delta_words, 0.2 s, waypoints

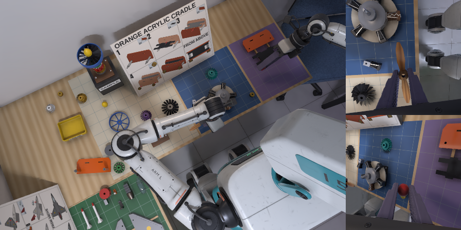R 388 997 411, -44 87 -23, 77 50 41, 25. L 136 1040 180, 0 100 0, 54 0 -84, 21. Base. Camera 1124, 0 98 19, 100 0 0

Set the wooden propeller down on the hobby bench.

R right 0 close 25 L left 1 down 21 near 2 tipaway 0 close 21 B500500500
